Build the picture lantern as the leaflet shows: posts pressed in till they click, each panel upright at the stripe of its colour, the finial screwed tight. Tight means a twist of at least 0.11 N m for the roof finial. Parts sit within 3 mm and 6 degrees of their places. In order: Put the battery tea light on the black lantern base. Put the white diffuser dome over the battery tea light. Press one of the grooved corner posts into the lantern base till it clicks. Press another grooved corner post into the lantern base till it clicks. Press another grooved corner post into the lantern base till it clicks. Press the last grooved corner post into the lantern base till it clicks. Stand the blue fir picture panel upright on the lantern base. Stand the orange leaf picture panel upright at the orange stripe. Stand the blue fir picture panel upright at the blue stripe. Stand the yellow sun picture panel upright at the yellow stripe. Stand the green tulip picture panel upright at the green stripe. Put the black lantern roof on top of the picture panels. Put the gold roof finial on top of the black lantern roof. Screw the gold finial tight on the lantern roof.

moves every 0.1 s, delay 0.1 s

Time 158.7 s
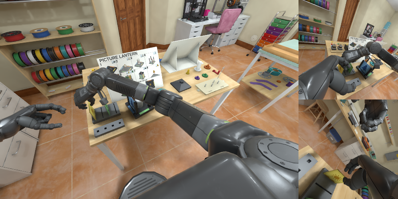C548 R417619346479594527410493456015t515532624i524562625m506562625r490540566l479539560e519589323 L416589308579557524529500404050t515485624i524421626m506420625r490460567l478461560e368570196 E477548

R498516505
R498514503t500503500i500499500m500498500
R499508502t500505500i500496500m500495500
R500504501t500505500
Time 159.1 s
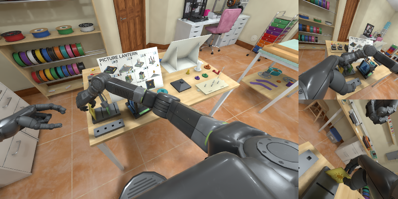C548 R415626348479594527410493456013t515533624i524561625m506561625r490540566l479539560e518590321 L416589308579557524529500404050t515485624i524421626m506420625r490460567l478461560e368570196 E477548

Rt500505500i500496500m500495500
Rt500505500i500496500m500495500
Rt500505500i500496500m500495500
Rt500503500i500496500m500495500
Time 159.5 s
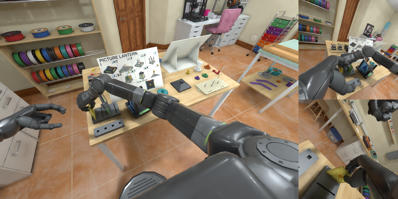C548 R415627348479594527410493456002t515539625i524556625m506555626r490540566l479539560e518590321 L416589308579557524529500404050t515485624i524421626m506420625r490460567l478461560e368570196 E477548

Rt500500499i500496500m500500499
Rt500506498i499499499m500498498
Rt501514495i499497498m500495497r500500498l500501498
Rt502520493i498495497m499492496r500500497l501500497
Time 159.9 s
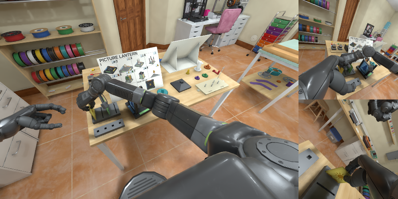C548 R415627348479594527410493456000t515539625i524554625m506554625r490540566l479539560e518590321 L416589308579557524529500404050t515485624i524421626m506420625r490460567l478461560e368570196 E477548

Rt502519493i498493497m499491496l501500497
R501493499i498492497r500500497l501500497
R501484499r500500497
R504474500m500490495r500500497l500500498e503488508
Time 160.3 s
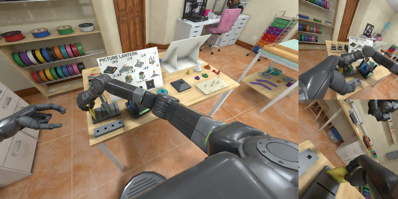C548 R415625348479594527410493456000t515541624i523554625m506554626r490540562l479539556e518589322 L416589308579557524529500404050t515485624i524421626m506420625r490460567l478461560e368570196 E477548

R511467502r500500497l500500498
R521462506500499500500
R531458510500498500500r500501497l500501498 L502498500
R538457513500497500500
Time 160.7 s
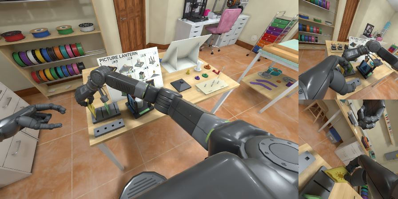C548 R420613349479594528411493456000t515541624i524554625m507554625r490540559l479539554e524584327 L416589307579557524529500404050t515485624i524421626m506420625r490460567l478461560e368570196 E477548

R541457513500497500500
R541457513499497500500t502517493r499501499l500501499
R540458513499497500500
R541458514499497500500
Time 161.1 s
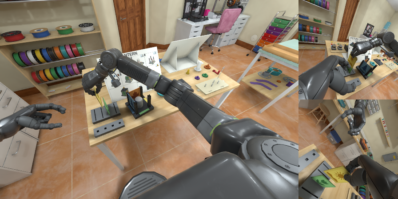C548 R435596354478594527412493452000t515541624i524554625m507554625r490541557l478541552e535579332 L416589308579557524529500404050t515485624i524421626m506420625r490460567l478461560e368570196 E477548

R542460514500497499500r500501499l500501499
R546466515500497499500
R550475516500496499500
R554487517500496500500e537494503
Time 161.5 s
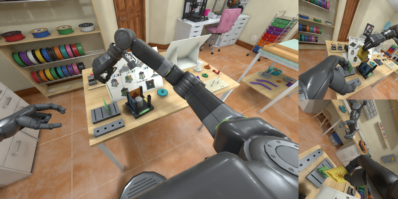C548 R452582360477594526414493449000t515541624i524554625m507554625r490542556l478542551e545573335 L416589308579557524529500404050t515485624i524421626m506420625r490460567l478461560e368570196 E477548

R555499518499496500500
R555510518499497500500
R554517518499497500500
R553520518500497499500
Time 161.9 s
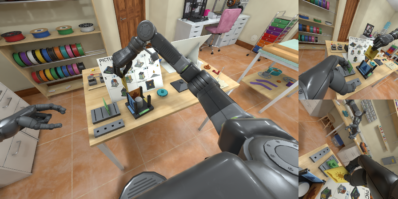C548 R472583367476594524417493445000t515541624i524554625m507554625r490542556l478542551e560576334 L416589308579557524529500404050t515485624i524421626m506420625r490460567l478461560e368570196 E477548

R551520517
R544517514500498500500
R534512510500498500500
R521507506
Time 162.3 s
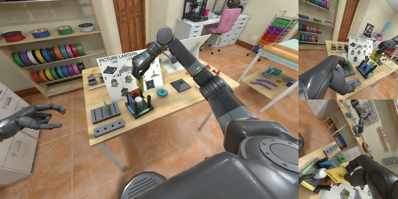C548 R491591373475594523419493442000t515541624i524554625m507554625r490542556l478542551e571579330 L415589308579557524529500404050t515485624i524421626m506420625r490460567l478461560e368570196 E477548

R509502502
hold
hold
R501499499
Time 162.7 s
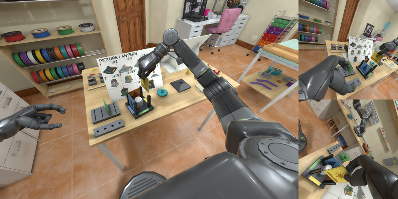C548 R494592374475594523419493441000t515541624i524554625m507554625r490542556l478542551e572579330 L415589308579557524529500404050t515485624i524421626m506420625r490460567l478461560e368570196 E477548

hold
R501501499500499501500
R501503499500498502500
R501505499500498502500
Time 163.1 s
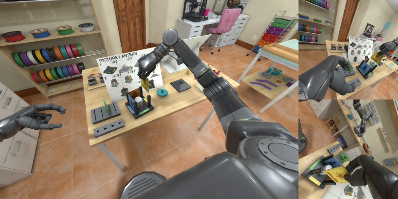C548 R494593374474594523420492440000t515541624i524554625m507554625r490542556l478542551e572579330 L415589308579557524529500404050t515485624i524421626m506420625r490460567l478461560e368570196 E477548

R501504500500498502500
hold
R501500499
hold
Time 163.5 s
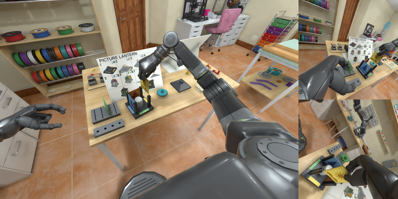C548 R494594374472593522421491439000t515541624i524554625m507554625r490542556l478542551e572580329 L415589308579557524529500404050t515485624i524421626m506420625r490460567l478461560e368570196 E477548

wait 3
R502500500
R502502500
R501503499
R501503499
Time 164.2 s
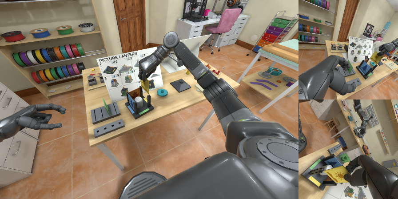C548 R495595374472593522421491439000t515541624i524554625m507554625r490542556l478542551e572581329 L415589308579557524529500404050t515485624i524421626m506420625r490460567l478461560e368570196 E477548

R501503499
R501504499
R501504499
hold
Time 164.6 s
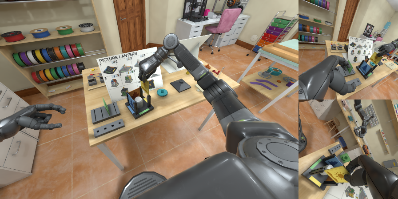C548 R495597374472593522421491439000t516541624i524554625m507554625r490542556l478542551e573582329 L415589308579557524529500404050t515485624i524421626m506420625r490460567l478461560e368570196 E477548

hold
Rt501516494i499493498m498489495r500501500
hold
hold
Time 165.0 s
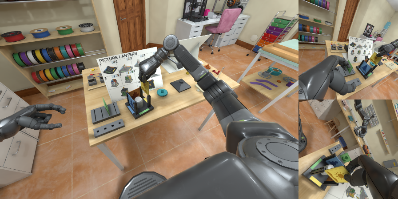C548 R495597374472593522421491439000t515541624i524554625m507553625r490543556l478542551e573582329 L415589308579557524529500404050t515485624i524421626m506420625r490460567l478461560e368570196 E477548

R501507500
R501515500
R501524499m499491495
R500526499
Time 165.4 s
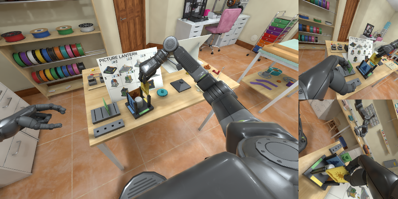C548 R495601374472593522421491439000t515541624i524554625m507553625r490543556l478542551e573584328 L415589308579557524529500404050t515485624i524421626m506420625r490460567l478461560e368570196 E477548

R500528499
R501527499e503509495
R501527499e503509495
R502526499e502508496
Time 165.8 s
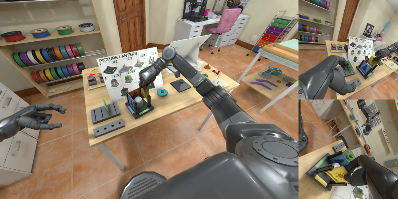C548 R494612374472593522421491439000t515541624i524554625m507553625r490543556l478542551e574588326 L415589308579557524529500404050t515485624i524421626m506420625r490460567l478461560e368570196 E477548

R501521500
R501514500
R501510500
R502508499
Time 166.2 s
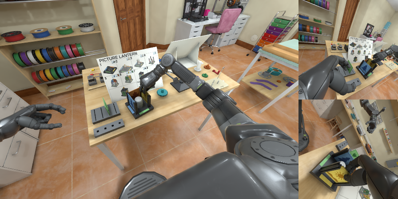C548 R494620374472593522421491439000t515541624i524554625m507553625r490543556l478542551e574590324 L415589308579557524529500404050t515485624i524421626m506420625r490460567l478461560e368570196 E477548

hold
hold
R501499500
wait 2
Rt501508498i499497499m499495498
R502498500t499500500i500499500m500499500
Rt500499500i500501500m500501500
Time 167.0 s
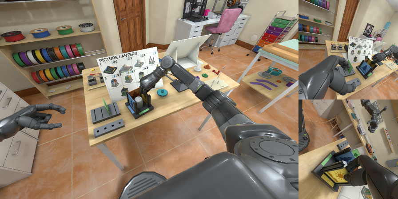C548 R494622374472593522421491439000t515540625i524554626m507554626r490543556l478542551e574591324 L415589308579557524529500404050t515485624i524421626m506420625r490460567l478461560e368570196 E477548

Rt500499500i500502500m500502500
Rt500498499i500502499m500502499
Rt500497499i500502499m500502499
Rt500492500i500507500m500507499r500499502l501498502
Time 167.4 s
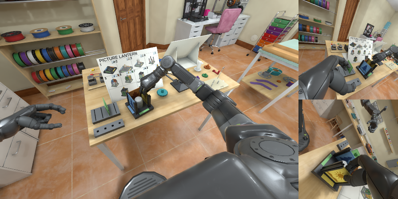C548 R495622374472593522421491439004t515538624i525557625m507557626r490543556l478542551e574591324 L415589308579557524529500404050t515485624i524421626m506420625r490460567l478461560e368570196 E477548

Rr500498506l500499503
Ri499503500m499504500r500499505l501498506
Rr500499503l500499504
Rr500500502
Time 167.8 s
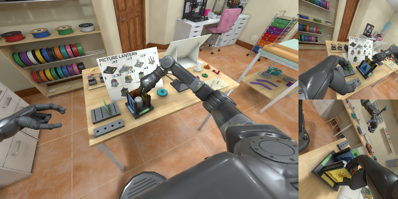C548 R495621374472593522421491439017t515531625i524563625m506563625r490541561l479540556e574591324 L415589308579557524529500404050t515485624i524421626m506420625r490460567l478461560e368570196 E477548

R502494498r500500502l500500502
R504487496r500500502
R500479493499500500500t500501500m500499500r500500502
R489475489499502499500r500500502l501500501
